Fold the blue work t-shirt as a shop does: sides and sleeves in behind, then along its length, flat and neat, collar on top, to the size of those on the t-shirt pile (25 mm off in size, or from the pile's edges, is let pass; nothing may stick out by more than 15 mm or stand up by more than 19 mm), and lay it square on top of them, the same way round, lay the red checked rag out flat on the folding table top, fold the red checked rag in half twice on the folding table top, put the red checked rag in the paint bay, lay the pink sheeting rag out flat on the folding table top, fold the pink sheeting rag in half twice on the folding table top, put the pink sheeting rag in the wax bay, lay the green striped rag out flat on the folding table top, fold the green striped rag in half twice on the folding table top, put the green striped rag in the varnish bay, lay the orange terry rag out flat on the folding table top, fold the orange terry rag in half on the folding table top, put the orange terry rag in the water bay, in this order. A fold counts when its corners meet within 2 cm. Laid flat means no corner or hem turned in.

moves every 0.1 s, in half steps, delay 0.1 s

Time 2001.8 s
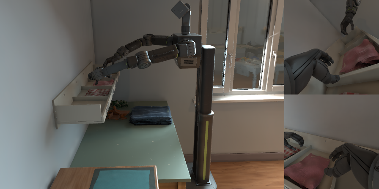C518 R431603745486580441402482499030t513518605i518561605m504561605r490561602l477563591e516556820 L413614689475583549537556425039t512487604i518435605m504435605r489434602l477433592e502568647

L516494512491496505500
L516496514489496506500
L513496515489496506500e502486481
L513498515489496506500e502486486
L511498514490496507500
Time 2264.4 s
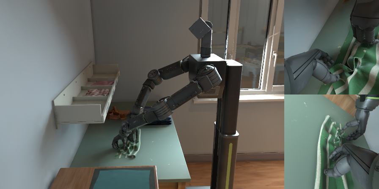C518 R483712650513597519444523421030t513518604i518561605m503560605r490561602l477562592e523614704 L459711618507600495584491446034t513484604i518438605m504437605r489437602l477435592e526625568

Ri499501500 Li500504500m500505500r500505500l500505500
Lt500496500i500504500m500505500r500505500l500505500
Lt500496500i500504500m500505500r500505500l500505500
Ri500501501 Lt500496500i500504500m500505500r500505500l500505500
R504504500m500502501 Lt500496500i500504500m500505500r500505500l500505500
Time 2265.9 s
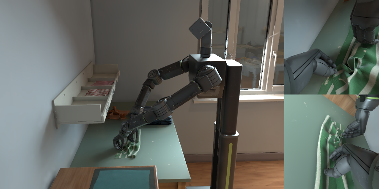C518 R483712650513597519444523421031t513518604i517561605m503561605r490561602l477562592e523614704 L459711618507600495583491446000t513467606i518456606m504460606r489462603l476459592e526625568

Ri501501500 Lt500492499i500503499m500501500
Lt501487496i499506498m500504499
Lt502478492i499509496m500506497
Ri500501501m500501501 Lt503473488i498513494m501507496
Li498513494
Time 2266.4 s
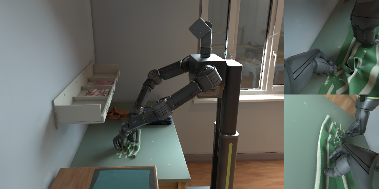C518 R483712650513597519444523421031t513518604i518561605m503561605r490561602l477562592e523614704 L459711618507600495583491446000t512461605i519459605m503462605r489462603l476460592e526625568

hold
Lt503478490
hold
hold
Ri500501500
hold
hold
Rm501501500
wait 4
Ri500501499m499501500 L503494499
L502490496
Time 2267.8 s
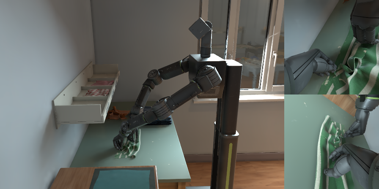C518 R483712650513597519444523421030t513518604i518561605m504561605r490561602l477562592e523614704 L459711618507600495583491446000t513460605i518457606m506462605r489462603l476460592e526625568

L503482495
Rm500500501 L502476492
R504502500t500504500r500496500l500497500 L500474487
Rt501510498i500497500m500498500l500496500 L497478479500496500500
Rt501515496i500494499m500497499r500496500 L494484471500488500500
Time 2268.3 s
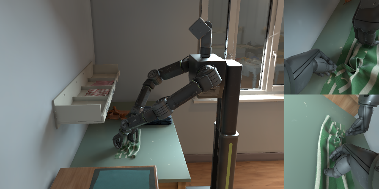C518 R483712650513597519444524421028t513520604i518561604m503560605r490559602l477561592e523614704 L459707616507600495584491446000t513460605i518457606m506462605r489462603l476460592e525622564

R504502502t500497500i500500501m500501500r500503500l500503500 L494488466500478500500
R504502502m500502501 L493494464500470500500
Ri500504502m500503502 L495496464500466500500t500503500i499502499m498497500r500496500l501497500
Ri500505501m500503502 L495498469500468500500
R502504501i500505501m500504501 L495498473500472500500m498497500l500497500
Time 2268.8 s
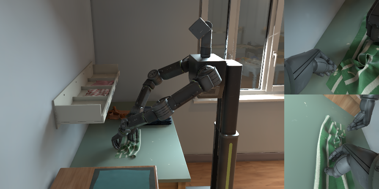C518 R483712650514597519444524421026t513519604i518558605m503559605r490561602l477563592e523614704 L457705609508600496592491461000t513461605i518455606m505461605r489461602l477459592e526622560

R502504501i500505501m500504501 L496498480500478500500t501493497i499507498m499500500
Ri500506501 L498500486500484500500t501488495i499509497m500501499
Lt501490496
R502502501i500507501m500505502 Lt501495498i500507498m500499500
Lt501493497i500508497m500500499
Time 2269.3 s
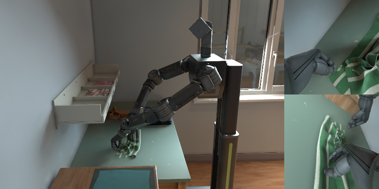C518 R483712650514597519444524421028t513519604i518558605m503559605r490561602l477563592e523614704 L456705606509600498596491473000t512460604i518456606m504460604r489458603l477456592e527623559

Ri500508501
R504502500 Lt501494498i499506498m500501500
Rm500505501 Lt501496499i499503499m500500501
Lt501497499m500499501
Lt501498499i499503499
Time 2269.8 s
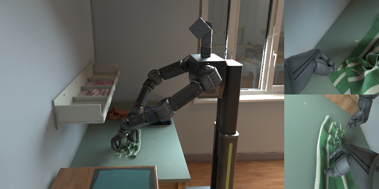C518 R483712650514597519444524421030t513519604i517561605m504561605r490561602l477563592e523614704 L456705606509600497596491474000t512462604i518457606m503460605r489458603l477456592e527623559

R503502499 Lt501499499i499503499
Lt501495498i499504498
Lt502490497i499507498m500501500
Lt502488496i499508497m500501499
Rm499503501 Lt502491497i499506498
Ri500505500 Lt501498499i499504498m500499500
Lt501496499i499505498m501500500
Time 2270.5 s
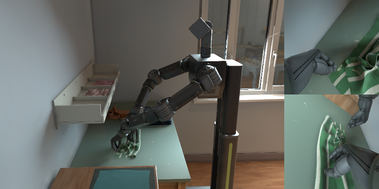C518 R483712650514597519444524421030t513518604i517561605m503562605r490561602l477563592e523614704 L456705606509600497596491474000t512461604i518456606m503460604r489458603l477456592e527623559

Lt501497499
Lt501495498
Lt501496499i499503499m499500500
Rm500502501 Lm499500500
Ri501503500 Lt501495498i499504499
Lt501497499i499503499
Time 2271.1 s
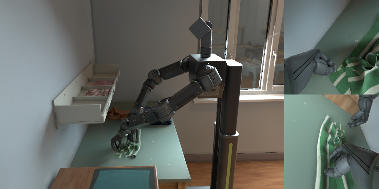C518 R483712650514597519444524421031t513518604i517562605m503561605r490561602l477563592e523614704 L456705606509600498596491474000t512462604i518457606m503460605r489458603l477456592e527623559

Ri501502501
Lt502495498i499505498
Rm501502501 Lt502494498i500506498
Ri500502501 Lt502492497i500507497m501501499
Lt502490496i499509497m501502499
Rm500502501
Ri500501500 Lt502488495i498510496
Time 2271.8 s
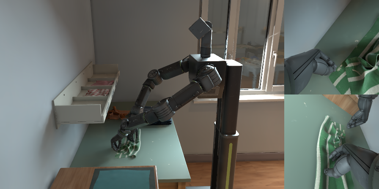C518 R483712650513597519444523421030t513518604i518561606m504561606r490561602l477563592e523614704 L456705606509600498596491474000t512460603i518456606m504460605r489458603l477456592e527623559

Lt501493497i499508497m500501499
hold
Lt502490496i499509497m500502499
Lt502487495i499511496m500503499
hold
Rm499502500 Lt502494498i499507498m500501500
L502498501500502500500t501499499i498503499m500498500r500497500l500497500
Ri500501500 L503496504500506500500t501510501i499493501m500493500r500490500l499491501
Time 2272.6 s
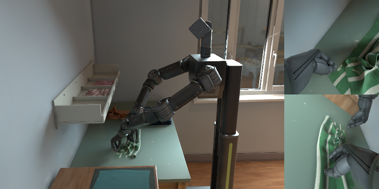C518 R483712650513597519444523421030t513518604i518561606m503561605r490561602l477563592e523614704 L456705606509600498596491473000t512460604i519457606m503459605r489458603l477456592e527623559

Rm500501500 L504494506499512502500t501520501i500484500m499483501r499480501l500484500
L506492511501520503500t501520501i500483500m499481501r500485500l500484500
Ri500501500 L508492515501526503500t500516500i499486499m500486500r501492499
L509492519503532504500i499492499r501496499l501494499
Ri499500500 L511492523503534504500e491488505
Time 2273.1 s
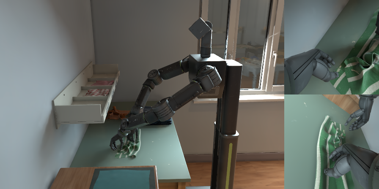C518 R483712650514597519444524421030t513518604i518561605m503561605r490561602l477563592e523614704 L457705608507600497592492462028t513481605i518440606m503440605r489441602l476438592e526622558

L511494527503536504500
L513496533501530503500
L513500533501522503500
Ri501500500 L513504533
Rm501501501 L512512530
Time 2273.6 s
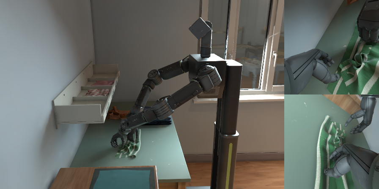C518 R483712650514597519444524421030t513518604i517561605m503561605r490561602l477563592e523614704 L458704614504600497582494444032t512483604i518438606m503439605r490438602l477436591e525621560

R504502502 L511520523
Ri500501500 L508528515
Rm500501501 L507530508
L503528504
L504522502
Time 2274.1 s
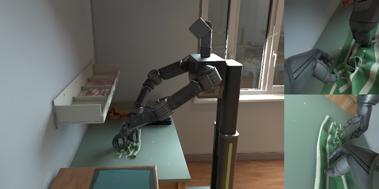C518 R483712650513597519444524421030t513518604i518560605m504561605r490561602l477563592e523614704 L460709617504600497582495443032t512483604i518438606m503439605r490438602l477436591e526624565

L504516502
hold
Ri500501501
hold
hold
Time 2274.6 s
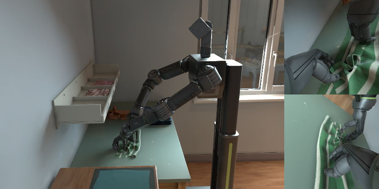C518 R483712650513597519444523421029t513518604i518560606m504561605r490561602l477563592e523614704 L460712618504600497582495443032t512483604i518438606m503439605r490438602l477436591e526625567

hold
Rm499501501 L505502503
L506504505
hold
R504504502i500502500
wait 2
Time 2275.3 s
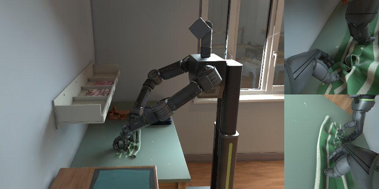C518 R483712650513597519444523421029t513518604i518560605m503560606r490561602l477563592e523614704 L460713618504600497582495443032t512483604i518438606m503439605r490438602l477436591e527626568

R504502502m500502500 L505498498t500497500i500504500m500502500r500503500l500503500
Lt500495500i500506500m500505500r500505500l500506500
L506498496t500495500i500506500r500505500
L508496497t500496500i500506500m500505500r500505500l500505500
Rm501502501 L509496495t500496500i500506500m500505500r500505500l500505500
L509496495t500496500i500506500m500505500r500505500l500505500
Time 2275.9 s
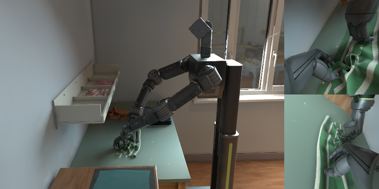C518 R483712650514597519444524421030t513518604i518560605m503561605r490561602l477563592e523614704 L461712618504600497582495443020t513478604i518446606m503444605r490444602l477443591e527626566

L508498497t500496500i500506500m500505500r500505500l500504500
Rm500502501 L508498497498500499500t500496500i500506500m500505500r500505500l500504500
Ri500502500 L508498497t500496500i500506499m500505500r500505500l500504500
Lt500496500i500507499m500505500r500505500l500504500
L505498498t500496500i500506499m500505500r500505500l500504500
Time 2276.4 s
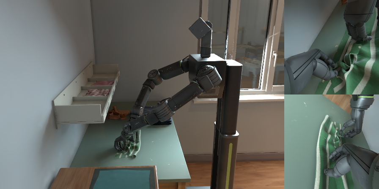C518 R483712650514597519444524421030t513518604i518561605m504561605r490561602l477563592e523614704 L462712617505600496582494443005t513471604i518456605m503453605r490453602l477450591e527626565

Lt500496500m500505500r500505500l500504500
Lt500495500i500504499m500505500r500505500l500504500
Lt500495500i500504499m500505500r500505500l500505500
Lt500494500m500506500r500505500l500505500
Lt500493499l500505500
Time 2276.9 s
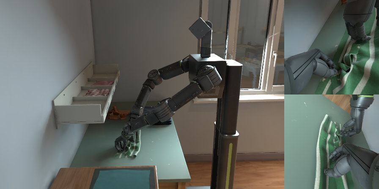C518 R483712650513597519444524421030t513518604i518561605m504561605r490561602l477563592e523614704 L462712617505600496582494443000t513470605i518458606m503458606r489459603l476456592e527625565

Lt501487496i499506498m501504498
Lt502478492i498511496m501507496
Rm499502501 Lt503473488i498514494m502508495
hold
Lt503474489
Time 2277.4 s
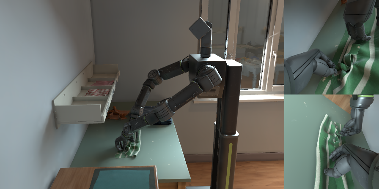C518 R483712650513597519444524421030t513518604i518561605m503561605r490561602l477563592e523614704 L462712617505600496582494443000t513468605i517458605m504459606r490462602l476460592e527625565

Ri500501501m500502501
hold
hold
L503496499
L503492499
L502486496
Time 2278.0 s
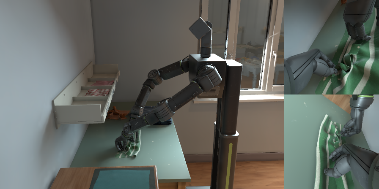C518 R483712650514597519444524421030t513518604i518560606m503561605r490561602l477563592e523614704 L462712617505600496582494443000t513468606i517458605m507460606r490462602l476460592e527625564

L499480493
Ri501502500 L497476488
L496472485500498500500
L494474480500490500500
Ri500502500 L491478476500482500500
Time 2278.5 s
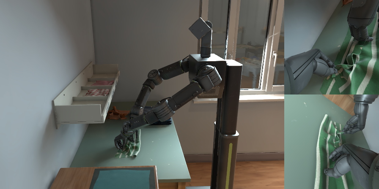C518 R483712650514597519444524421030t513518604i518560605m503561605r490561602l477563592e523614704 L461707614505600496583494444000t513468606i517458605m507460606r490462602l476460592e527623560

L489484475502476501500
L489488477502472501500e499496493
L489492482502472501500e499498497
L490494484500476500500
Rm500502500 L493498488500482500500
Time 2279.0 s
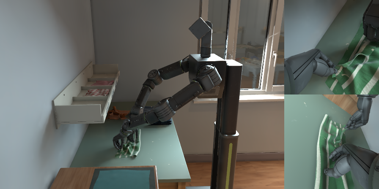C518 R483712650513597519444524421030t513518604i518561605m503561605r490561602l477563592e523614704 L458705609505600498592495461000t514468605i517458605m507460606r490462602l476460592e527622558

L497498492500486500500
L501500494
Rm500502501
hold
L502498501
Ri499502501
hold
L501498498
Ri500502500 L502498496500498500500
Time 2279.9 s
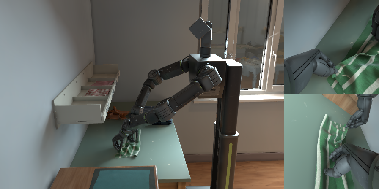C518 R483712650514597519444524421030t513518604i517560606m503561605r490561602l477563592e523614704 L458705608505600498594495465000t514468605i517458605m507460606r490462602l476460592e527623558

R504504502 L499500493
L501500489500496500500
R504502502 L500500487500496500500
L500500487500494500500
L498502486500494500500
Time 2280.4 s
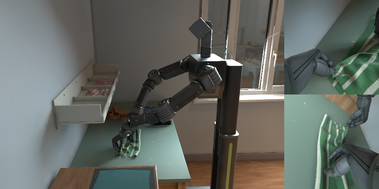C518 R483712650514597519444524421030t513518604i517561605m503561605r490561602l477563592e523614704 L457705606505600498595494468000t514467605i517458605m507460606r490462602l476460592e528623557

Rm500501501 L498502486500494500500
L499502484499494502500
L500502487499494502500
L500502487500494500500
L501504487500494500500
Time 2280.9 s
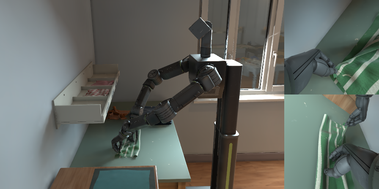C518 R483712650513597519444524421030t513518604i517561605m503561605r490561602l477563592e523614704 L457706603505600499596495472000t514467605i517458605m507460606r490462602l476460592e528623556

L501506487500494500500
L503506488500494500500
L502508490500494500500
L502508490498494499500
L502510490
